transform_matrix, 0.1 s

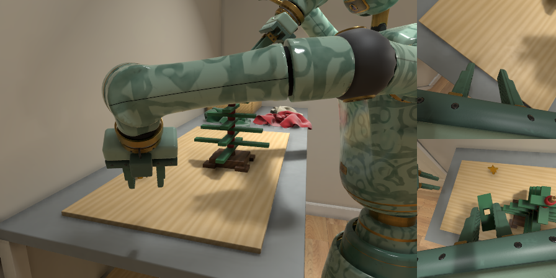R 450 119 334, 66 13 -74, 20 -98 1, 23. L 634 397 121, 16 -54 -83, -96 -26 -1, 40. Base. Camera 457 891 341, 12 -96 -26, -99 -12 0
right matrix: 0.720 0.203 0.663 0.450 0.153 -0.979 0.134 0.119 0.676 0.005 -0.736 0.334; gripper: 0.023
left matrix: 0.214 -0.964 0.157 0.634 -0.798 -0.265 -0.541 0.397 0.563 -0.009 -0.826 0.121; gripper: 0.040
base: 0.000 0.000 0.000

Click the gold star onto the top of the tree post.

right matrix: 0.721 0.203 0.663 0.451 0.153 -0.979 0.134 0.119 0.676 0.005 -0.737 0.334; gripper: 0.000
left matrix: 0.213 -0.964 0.156 0.634 -0.798 -0.264 -0.541 0.397 0.563 -0.009 -0.826 0.121
base: 0.000 0.011 -0.058
